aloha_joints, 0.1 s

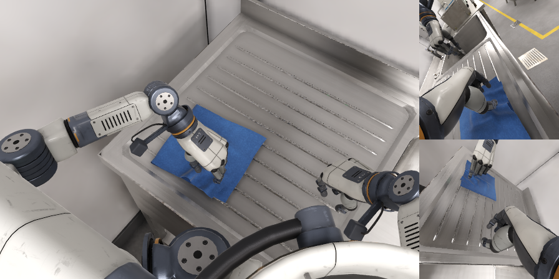R joints 81 129 -98 109 125 -54 -66, 216 -453 83, -1 -1 -100, 88 48 -1, 14, tips 15 26 124, 15 67 126, 6 43 74, -10 40 66, -21 39 59. L joints 72 -15 -86 55 105 -71 -67, 331 -210 43, 0 0 -100, 66 75 0, 19, tips 15 -23 124, 15 -71 125, 6 -44 74, -10 -40 66, -21 -39 60. Torso joints 626. Camera -58 -207 846, 51 -2 -86, -13 -99 -5
[1.264, -0.263, -1.492, 0.965, 1.826, -1.243, -1.176, 0.20, 0.015, -0.023, 0.124, 0.015, -0.071, 0.125, 0.006, -0.044, 0.074, -0.010, -0.040, 0.066, -0.021, -0.039, 0.060, 1.417, 2.252, -1.717, 1.896, 2.174, -0.934, -1.145, 0.14, 0.015, 0.026, 0.124, 0.015, 0.067, 0.126, 0.006, 0.043, 0.074, -0.010, 0.040, 0.066, -0.021, 0.039, 0.059, 0.626]

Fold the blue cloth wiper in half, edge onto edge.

[1.261, -0.231, -1.477, 0.964, 1.834, -1.262, -1.208, 0.17, 0.015, -0.025, 0.124, 0.015, -0.069, 0.125, 0.005, -0.044, 0.074, -0.010, -0.039, 0.066, -0.021, -0.039, 0.059, 1.417, 2.252, -1.718, 1.896, 2.174, -0.934, -1.146, 0.15, 0.015, 0.026, 0.125, 0.015, 0.067, 0.126, 0.006, 0.043, 0.075, -0.010, 0.040, 0.066, -0.021, 0.039, 0.059, 0.626]
